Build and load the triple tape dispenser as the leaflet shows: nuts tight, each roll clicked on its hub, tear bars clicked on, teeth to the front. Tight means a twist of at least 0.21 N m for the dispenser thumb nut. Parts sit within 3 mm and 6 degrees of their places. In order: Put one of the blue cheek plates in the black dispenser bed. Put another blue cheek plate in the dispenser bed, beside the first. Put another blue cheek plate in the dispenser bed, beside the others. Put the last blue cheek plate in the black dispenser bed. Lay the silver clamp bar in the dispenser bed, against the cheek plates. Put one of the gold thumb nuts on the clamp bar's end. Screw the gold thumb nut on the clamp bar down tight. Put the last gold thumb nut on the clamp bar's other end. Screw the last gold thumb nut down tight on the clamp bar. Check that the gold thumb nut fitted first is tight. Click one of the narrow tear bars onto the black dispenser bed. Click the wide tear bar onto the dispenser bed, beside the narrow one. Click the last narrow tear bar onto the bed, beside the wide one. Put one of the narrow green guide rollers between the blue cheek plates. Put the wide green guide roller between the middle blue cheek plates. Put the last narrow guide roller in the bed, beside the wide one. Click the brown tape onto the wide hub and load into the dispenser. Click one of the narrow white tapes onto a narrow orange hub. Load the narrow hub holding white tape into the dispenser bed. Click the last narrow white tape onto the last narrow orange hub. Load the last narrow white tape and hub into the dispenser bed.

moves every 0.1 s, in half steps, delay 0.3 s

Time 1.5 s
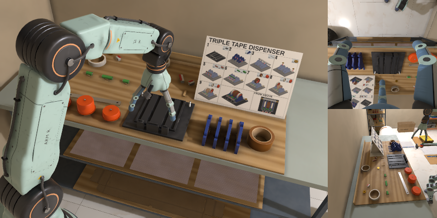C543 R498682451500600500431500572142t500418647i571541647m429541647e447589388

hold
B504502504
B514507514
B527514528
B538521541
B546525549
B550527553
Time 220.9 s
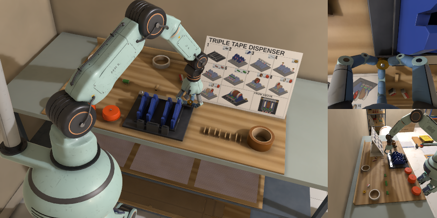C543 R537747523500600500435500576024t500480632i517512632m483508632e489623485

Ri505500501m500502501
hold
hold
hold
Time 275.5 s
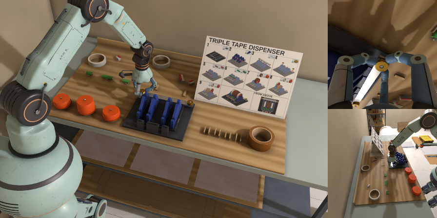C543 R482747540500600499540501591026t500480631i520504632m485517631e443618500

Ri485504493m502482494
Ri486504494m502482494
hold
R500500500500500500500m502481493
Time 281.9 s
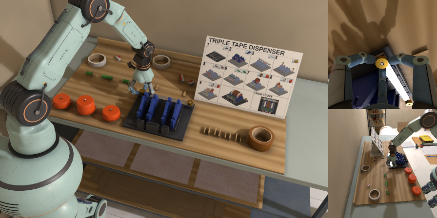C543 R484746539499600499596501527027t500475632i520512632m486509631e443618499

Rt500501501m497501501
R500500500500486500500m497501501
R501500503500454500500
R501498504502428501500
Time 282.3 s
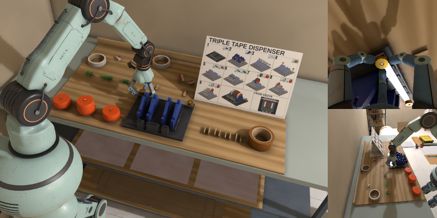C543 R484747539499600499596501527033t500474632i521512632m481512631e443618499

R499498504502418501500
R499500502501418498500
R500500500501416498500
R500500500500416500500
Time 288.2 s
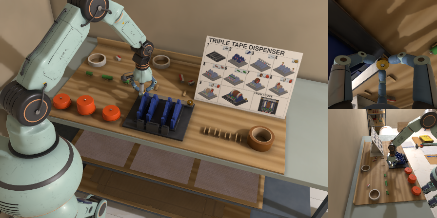C543 R482746540500600500503500600034t500475632i521512632m479512632e443618499

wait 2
R499500502
R499498504t500505500i496498500m504498500
hold
Rt500505500i496498500m504498500
Rt500499500i496498500m504498500
Ri500499500m504498500
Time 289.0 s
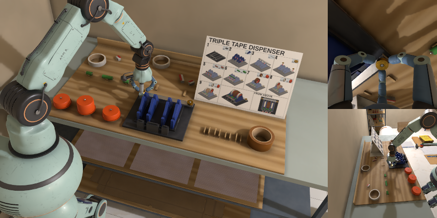C543 R482746540500600499503501600033t500475632i521512633m479512632e442618500

Rm504498500
R500502500500508500500i500500499m502499500
R501502498500546500500t500504499i494497497m504498497
R501500498500586500500t500507497i490495494m508495494
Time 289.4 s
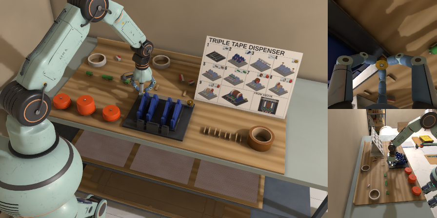C543 R482746540500600500503500600025t500477632i517510633m484509633e442618499

R501500498500606500500t500509495i488493492m510493492
R501500498500610500500t500509495i488493492m511492492
R501500498500612500500
R498500499500602500500t500508496
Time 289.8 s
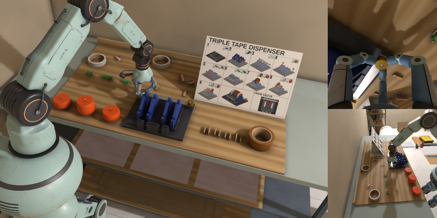C543 R482746540500600499537500593022t500479632i516509632m486510632e443618500

R498500499500564500500i489494493m510492493
hold
hold
hold
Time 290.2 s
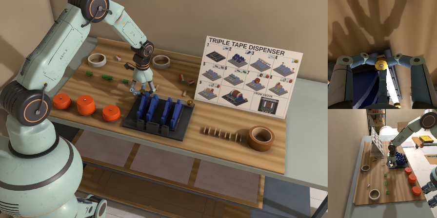C543 R483747540499600499593501538020t500479632i515509631m487510631e443618499

hold
Rt500504498i495496497m505496497
Rt500500499i499500500m501500500
Rt500498500i502501500m498501500
Rt500496500i503502500m497502500
Rt500495500i504502499m497502499
Rt500497500
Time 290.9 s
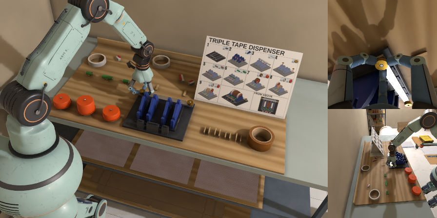C543 R483747540499600500596501528022t500479632i515510632m486510632e443618499

Rt500499500i502501500m498501500
Ri502501501m496501501
R500498500500482500500t500501501i502501501
R499498502500448500500m497500501
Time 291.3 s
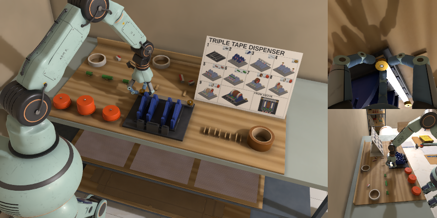C543 R483747540499600499596501528030t500474632i519512631m483512631e443618499

R499500502500426500500
R502500501500418500500
R502500501500418500500m499500500
R499500502500418500500
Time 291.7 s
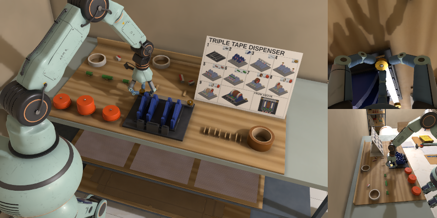C543 R483746540500600499586501552033t500475633i521513632m479513632e443618499

R497500501500418500500i501500501
R498500499500418500500
R500500500500436500500
R500500500500468500500
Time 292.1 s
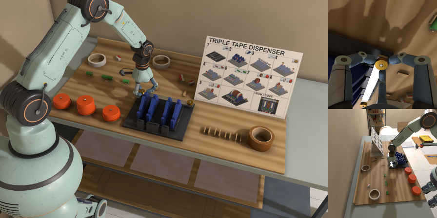C543 R482747540500600499538501592034t500475633i521513632m479513633e443618500

hold
hold
hold
R503502499t500505500i495497500m504497500
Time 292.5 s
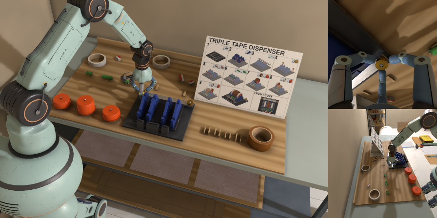C543 R482747540500600499502501600034t500475633i522513633m478513633e442618500

hold
R500500500t500505500
Rt500499500m501500500
Rt500502498i495497497m505497497
Rt500506496i491495494m509495494
R500500500500508500500t500507496i491495493m509494494
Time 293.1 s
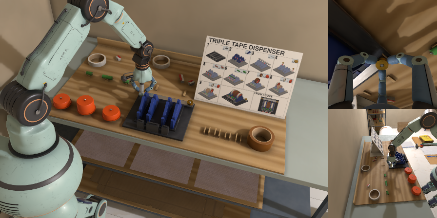C543 R482747540500600499503501600028t500478633i518511634m481511633e443618500

R502500501500546500500t500505497i492495495m505497497
R503498499500588500500t500506497i491495494m505497497
R503498499500608500500t500506496i488496492m506496496
R504500501500612500500t500507496i484498491m508495495
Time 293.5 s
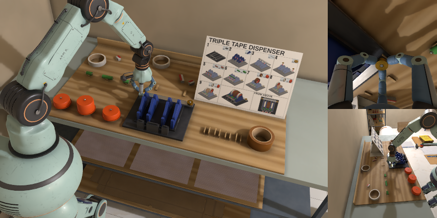C543 R482747540500600499510501600024t500479632i518510633m484509631e442618500

R504498499501612498500t500507495i481500490m509494493
R506498500501604498500i480505491
R506498500500566500500t500507497i477508491m511491493
R508496501500524500500t500505498i482507494m509492495
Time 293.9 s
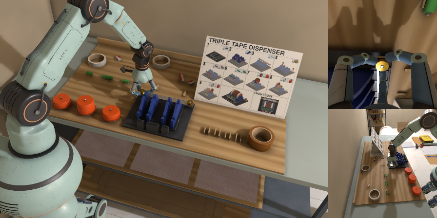C543 R482747540499600499577501563025t500480631i523501632m484510631e443618500

Rt500501500i496501499m504497499
R503502499500498500500t500498500i502502500m500501500
R500502500t500496500i504504500m498502500
Rt500495500i504505500m496502500
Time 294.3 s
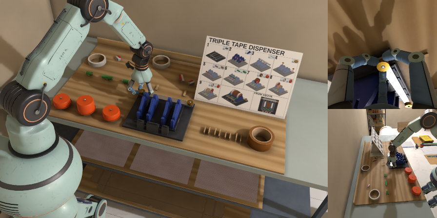C543 R482747540499600499596501529024t500483631i522496631m483511631e443618500

hold
Rm498501500
R501500498i502501500m498501500
R504496499
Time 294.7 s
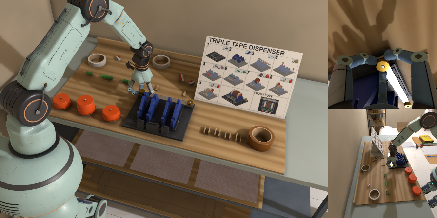C543 R482747540499600499595501530031t500478631i525499631m481512631e443618499

R504494501
Ri499504501m500500501
R502500501t500499501i497508501m500500501
Rm499499501
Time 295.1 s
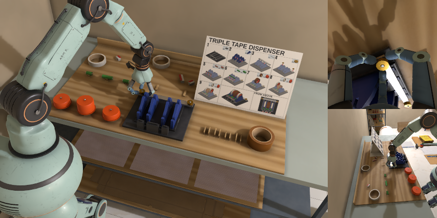C543 R483747540499600499596501530035t500476631i527500631m479513631e443618499

R500500500t500499501i497507501
Ri498505500
Rt500499500i498504500
hold
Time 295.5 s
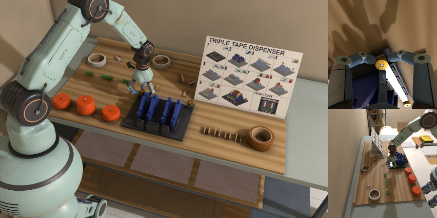C543 R483746540499600499596501530034t500475632i525508632m479513632e443618499

hold
R500500500500490500500
R500500500500450500500
R499500502502412501500
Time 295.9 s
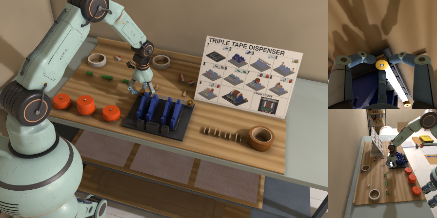C543 R483746540499600499595501530035t500475632i522512633m478512632e443618499

R499500502502396501500
R499500502500392500500
R497500501500392500500
R498500499500402500500
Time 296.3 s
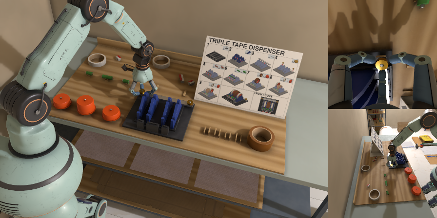C543 R483746540499600500572501569035t500474632i522512633m478512632e443618499

R500500500500440500500
hold
hold
hold
